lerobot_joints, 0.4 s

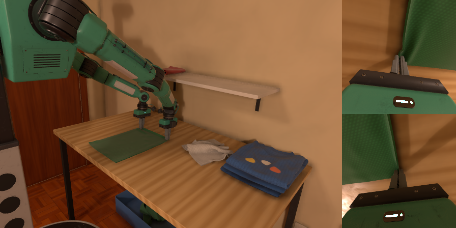R joints 59 2 -99 29 83 -61 -60, 683 -94 16, -5 -1 -100, 100 2 -5, 3. L joints 55 9 -84 36 70 -66 -59, 677 144 15, -7 0 -100, -100 -3 7, 3. Torso joints 828. Base. Camera -226 -965 584, 69 65 -32, 69 -72 4
{"right_j1.pos": 59.2, "right_j2.pos": 1.8, "right_j3.pos": -98.7, "right_j4.pos": 29.0, "right_j5.pos": 83.0, "right_j6.pos": -61.3, "right_j7.pos": -59.9, "right_grip.pos": 2, "left_j1.pos": 55.2, "left_j2.pos": 8.9, "left_j3.pos": -84.3, "left_j4.pos": 35.8, "left_j5.pos": 70.3, "left_j6.pos": -65.7, "left_j7.pos": -58.7, "left_grip.pos": 3, "t1.pos": 828.3, "forward.pos": 0.0, "left.pos": 0.0, "turn_left.pos": 0.0}

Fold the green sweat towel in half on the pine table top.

{"right_j1.pos": 59.6, "right_j2.pos": 2.8, "right_j3.pos": -98.9, "right_j4.pos": 31.4, "right_j5.pos": 82.4, "right_j6.pos": -61.5, "right_j7.pos": -58.3, "right_grip.pos": 0, "left_j1.pos": 55.2, "left_j2.pos": 10.0, "left_j3.pos": -84.7, "left_j4.pos": 38.3, "left_j5.pos": 69.5, "left_j6.pos": -65.6, "left_j7.pos": -57.0, "left_grip.pos": 1, "t1.pos": 828.0, "forward.pos": 0.2, "left.pos": 0.0, "turn_left.pos": 0.0}
